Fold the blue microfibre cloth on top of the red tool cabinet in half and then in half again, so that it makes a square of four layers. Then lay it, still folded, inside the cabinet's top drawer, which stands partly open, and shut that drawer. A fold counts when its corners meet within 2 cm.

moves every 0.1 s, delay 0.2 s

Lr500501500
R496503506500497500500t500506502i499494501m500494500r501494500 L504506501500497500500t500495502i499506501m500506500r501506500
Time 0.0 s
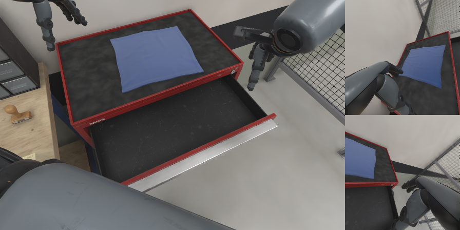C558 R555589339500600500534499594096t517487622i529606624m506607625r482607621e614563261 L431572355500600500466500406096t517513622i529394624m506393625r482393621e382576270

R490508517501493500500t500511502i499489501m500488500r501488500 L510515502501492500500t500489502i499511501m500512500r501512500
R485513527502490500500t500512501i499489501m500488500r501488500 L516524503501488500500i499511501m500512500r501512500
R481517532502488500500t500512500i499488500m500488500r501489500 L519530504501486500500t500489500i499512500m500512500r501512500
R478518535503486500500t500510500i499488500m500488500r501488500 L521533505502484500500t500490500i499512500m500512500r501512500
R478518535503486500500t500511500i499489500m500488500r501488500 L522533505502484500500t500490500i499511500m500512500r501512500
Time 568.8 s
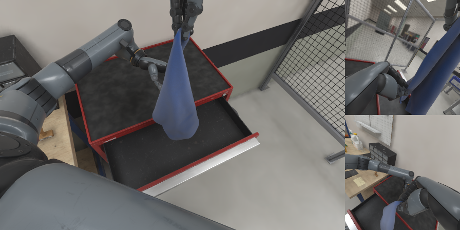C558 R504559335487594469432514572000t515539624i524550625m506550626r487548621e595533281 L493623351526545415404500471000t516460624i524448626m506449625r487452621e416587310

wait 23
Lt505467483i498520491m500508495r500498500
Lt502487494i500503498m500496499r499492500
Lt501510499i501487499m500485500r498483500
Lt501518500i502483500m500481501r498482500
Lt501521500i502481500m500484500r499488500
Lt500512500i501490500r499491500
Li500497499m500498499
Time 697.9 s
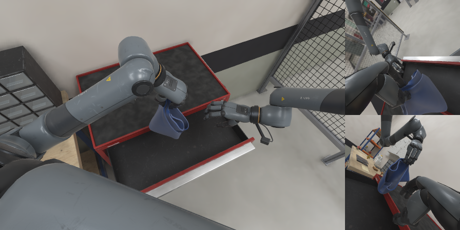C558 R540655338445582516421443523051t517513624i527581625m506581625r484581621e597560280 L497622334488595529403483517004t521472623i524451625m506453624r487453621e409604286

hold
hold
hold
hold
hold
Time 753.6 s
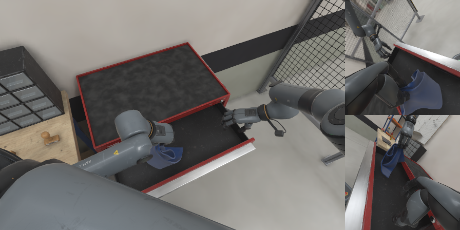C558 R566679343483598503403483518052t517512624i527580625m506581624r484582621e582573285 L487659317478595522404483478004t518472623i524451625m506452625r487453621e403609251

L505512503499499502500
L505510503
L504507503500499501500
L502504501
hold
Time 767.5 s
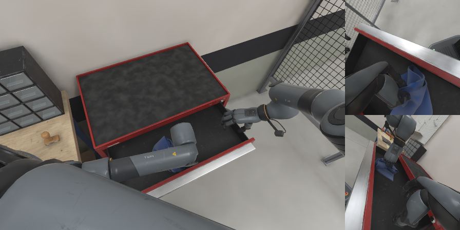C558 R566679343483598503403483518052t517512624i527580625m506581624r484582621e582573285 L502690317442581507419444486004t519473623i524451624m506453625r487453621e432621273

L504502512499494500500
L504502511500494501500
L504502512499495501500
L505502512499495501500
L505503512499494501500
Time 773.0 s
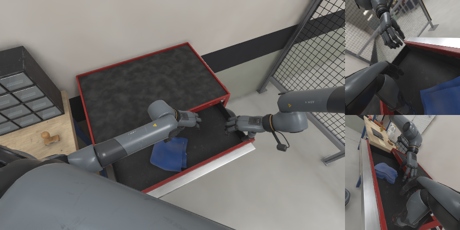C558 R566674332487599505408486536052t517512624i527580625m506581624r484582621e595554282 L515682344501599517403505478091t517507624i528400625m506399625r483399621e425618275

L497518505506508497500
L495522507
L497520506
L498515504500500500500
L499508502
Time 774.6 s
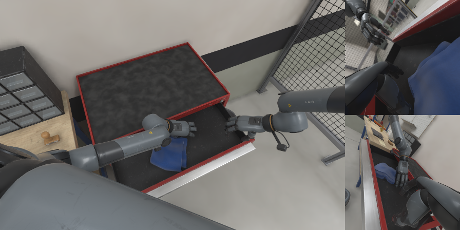C558 R566674332487599505408486536052t517512624i527580625m506581624r484582621e595554282 L511700346508595532401510494095t517509623i529398625m506398625r482398621e424617278

hold
hold
hold
L500501499
L500502500
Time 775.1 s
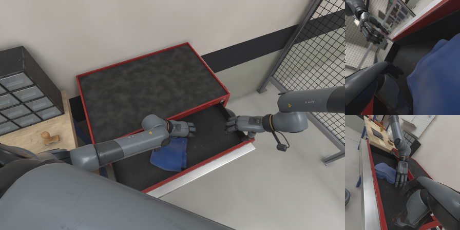C558 R566674332487599505408486536052t517512624i527580625m506581624r484582621e595554282 L510701346508595532401510494095t517509623i529398625m506398625r482398621e424617279

L500502500
hold
L500501499
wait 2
L500501500t501499500
hold
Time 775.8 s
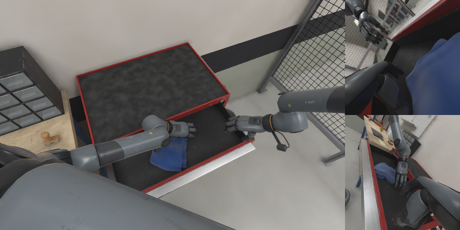C558 R566674332487599505408486536052t517512624i527580625m506581624r484582621e595554282 L510702346507595532401510494095t516509623i529398625m506398625r482398621e425617279

Lt502499500
Lt502498500
hold
Lt502497500
L498501500t502496501
L496501500
L495501500
L495501500
L496501500
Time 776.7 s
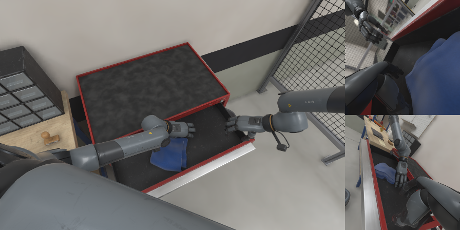C558 R566674332487599505408486536052t517512624i527580625m506581624r484582621e595554282 L509702346507595532401510494091t518505623i529398625m506398625r482398621e424616279

hold
hold
hold
L498501500
L496501500
L495501500t500501500
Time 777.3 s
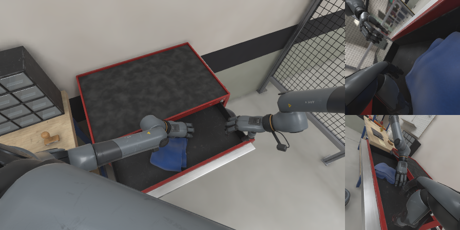C558 R566674332487599505408486536052t517512624i527580625m506581624r484582621e595554282 L508702346507595532401510494090t518504624i529398625m506398625r482398621e423616279

L495501500
hold
L499501500
hold
hold
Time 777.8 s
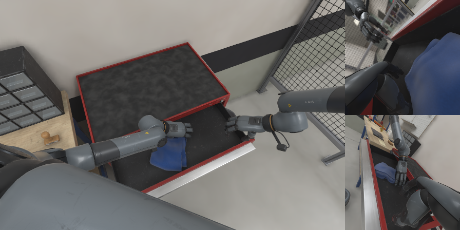C558 R566674332487599505408486535052t517512624i527580625m506581624r484582621e595554282 L507702346507595532401510494090t517504624i529398625m506398625r482398621e422615279

L503501500
L505501499
L507500499
L507500499t502499500
L507501500
L506501500
L504500499
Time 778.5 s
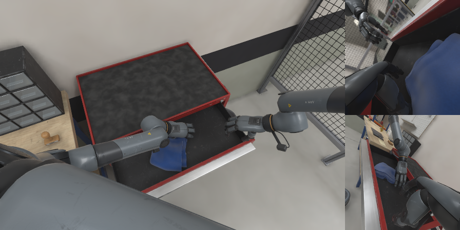C558 R566674332487599505408486536052t517512624i527580625m506581624r484582621e595554282 L509702346507595532401510494091t517505623i529398625m506398625r482398621e424616278

hold
Lt500499500
hold
L500500500
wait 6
Lt499500500
hold
hold
hold
Lt500499500
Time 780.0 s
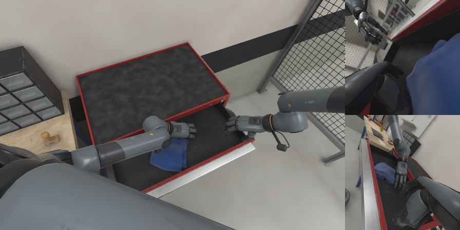C558 R566674332487599505408486536052t517512624i527580625m506581624r484582621e595554282 L511702346507595532401510494090t517504623i529398625m506398625r482398621e425617278

hold
hold
hold
Lt501500500
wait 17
L498499500
L497498500
L496496501t500501501
L495492501t499504500
L496488500t499504500
L499485500
L501483499
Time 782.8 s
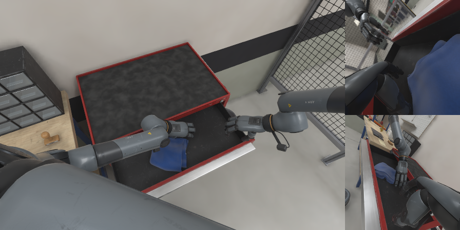C558 R566674332487599505408486536052t517512624i527580625m506581624r484582621e595554282 L509700346507595532401510494092t517506624i529398625m506398625r482398621e423616278

L503484498
L502490498
L501496500
hold
hold
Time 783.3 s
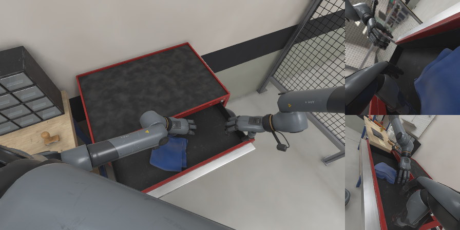C558 R566674332487599505408486536052t517512624i527580625m506581624r484582621e595554282 L510692345508595532401510494095t517508623i529398625m506398625r482398621e420615277

L497497496497496503500t500502500i500499500m500498500r500498500
L493495493494493507500t500503499i500498499m500497500r500497500
L491495492494491510500
L491496492494491510500
L492502493493491510500
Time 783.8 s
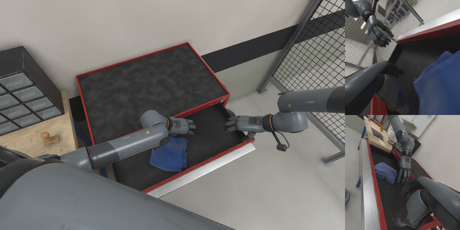C558 R566674332487599505408486536052t517512624i527580625m506581624r484582621e595554282 L508691344501596528401505488096t517510623i529397625m506396625r482396621e420616274

L493508494493492509500
L494510495494493507500
L496509496496495505500
L498506498498497503500
hold
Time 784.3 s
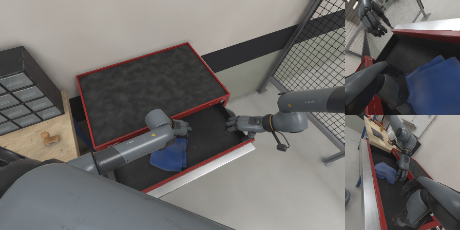C558 R566674332487599505408486536052t517512624i527580625m506581624r484582621e595554282 L503693339482597514405486474096t517511622i528400625m506395625r482395621e425619271

hold
hold
L502502501
L504505502
L504508502
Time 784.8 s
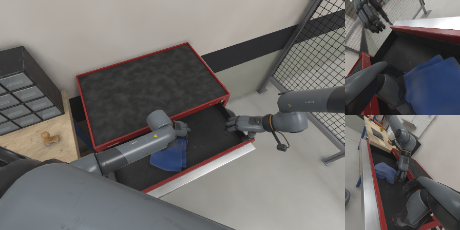C558 R566674332487599505408486536052t517512624i527580625m506581624r484582621e595554282 L502695339479597512406483471096t517511622i528400625m506395625r482395621e426620271

L503509501
L501508500
L500506500
hold
hold
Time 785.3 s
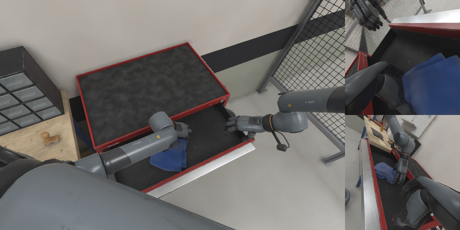C558 R566674332487599505408486536052t517512624i527580625m506581624r484582621e595554282 L504699340479597512406483471096t517512622i528400625m506395625r482395621e429620272

Li501495498
hold
hold
L500501500i500496499
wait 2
L500501500
hold
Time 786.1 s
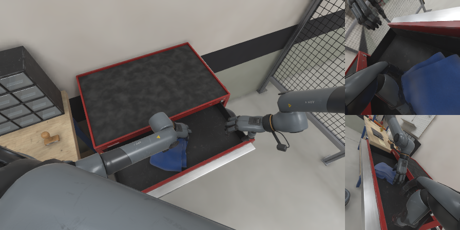C558 R566674332487599505408486536052t517512624i527580625m506581624r484582621e595554282 L504700340479597512406483471096t517512622i529397625m506395625r482395621e429620272

hold
hold
L499500499t500493502i500505501m500505500r500504500
L498500499
L497501499t500494501i500504500m500505500r500504500
L496501500i500500499m500505500r500504500
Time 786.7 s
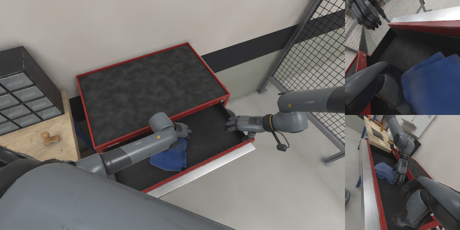C558 R566674332487599505408486536052t517512624i527580625m506581624r484582621e595554282 L504700340479597512406483471096t517511622i529397625m506396625r482395621e429620272

L496501500i500498498r500504500
L496501499t500501500i500498498r500504500
L497501499t500504500
Li500498498
Lt500502500i500497499r500502500
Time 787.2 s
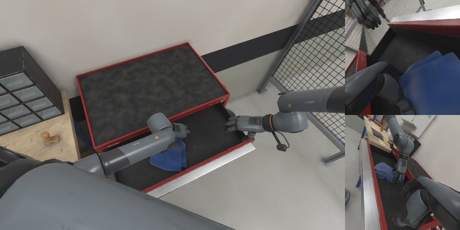C558 R566674332487599505408486536052t517512624i527580625m506581624r484582621e595554282 L502700339479597512406483471085t517505623i528404627m506403625r483402621e428620271

Lt500492502i500502501m500503500r500505500
Lt500483503i499508502m500506500
Lt501478503i499512502m500507500
Lt501481502i499510501m500506500r500502500
Lt501487500i500507500m500504500r500502500
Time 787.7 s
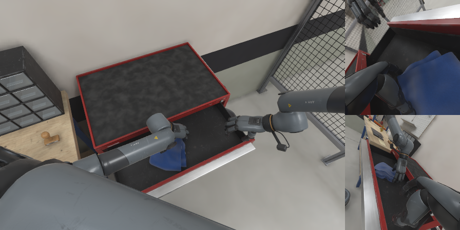C558 R566674332487599505408486536052t517512624i527580625m506581624r484582621e595554282 L502700339479597512406483471080t516502625i528405626m506406625r483407621e428620271

Lt500495499i500502499r500503500
Lt500501499i500499499r500503500
Lt500506499i500497499r500504500
Lt500506499m500501500r500504500
Lt501506499
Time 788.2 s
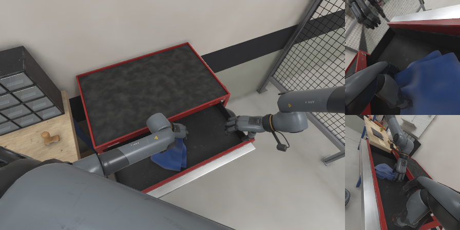C558 R566674332487599505408486536052t517512624i527580625m506581624r484582621e595554282 L502700339479597512406483471057t517487626i527414626m506412625r484411621e428620271

Li500499500r500502500
Lt501503499m500501500r500502500
hold
L500500500t500502500r500502500
L501499500499500503500t500503500i500499500m500499500r500499500
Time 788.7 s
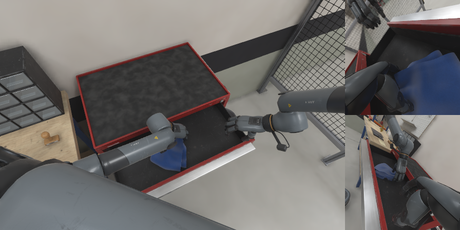C558 R566674332487599505408486536052t517512624i527580625m506581624r484582621e595554282 L502700339479597512406483471065t517494625i527412625m506413625r484415621e428620271

L502498501498501507500t500506500i501495500m500494500r499493500
L503496502497501509500t500508499i501492499m500490500r499487500
L503496501497500510500t500507499i501492499m500490500r499488500
L503495501498500508500
L502493500498500505500i500498500
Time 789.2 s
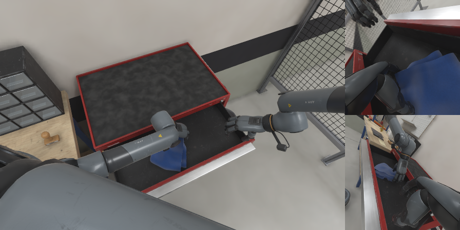C558 R566674332487599505408486536052t517512624i527580625m506581624r484582621e595554282 L502700340471595509407474473076t517500624i528407625m506408625r484409621e431620274

L502491501
L505489501
L507486502501500499500
L509483503501500497500
L508479503501500495500
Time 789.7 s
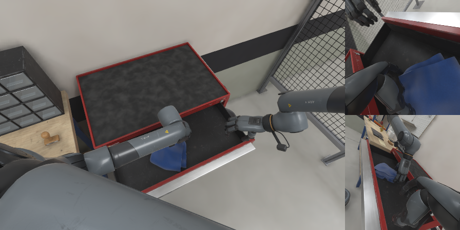C558 R566674332487599505408486536052t517512624i527580625m506581624r484582621e595554282 L504695340463593507410466474086t516504623i528402625m506402625r483402621e434620277

L506476502502500494500
L503482500
L501492499500500498500
hold
L500500501500500500500
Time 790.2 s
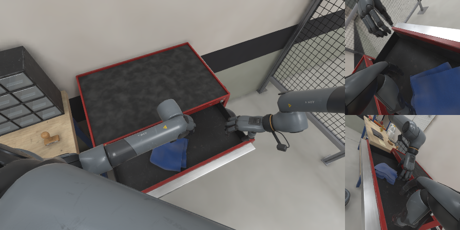C558 R566674332487599505408486536052t517512624i527580625m506581624r484582621e595554282 L507685341470595509407474473086t516504623i528402625m506402625r483402621e431620277

hold
L500500500
L499500498500498500500t500495500i500504500m500504500r500503500
L497498492499494499500t500489500i499509500m500509500r501509500
L495497487499490497500t500487500i499512500m500512500r501511500
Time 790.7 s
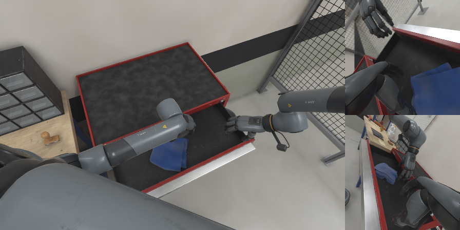C558 R566674332487599505408486536052t517512624i527580625m506581624r484582621e595554282 L507684341471595509407474473086t516504623i528402625m506402625r483402621e431619276

L494496485499488497500t500487500i499511500m500512500r501511500
L494496485498488497500t500488500i499511500m500512500r501511500
L494496486498487497500t500488500i499512500m500512500r501512500
L494496486499487497500t500490500i499512500m500512500r501512500
L494497485499488497500t500501500i500501500m500501500r501506500
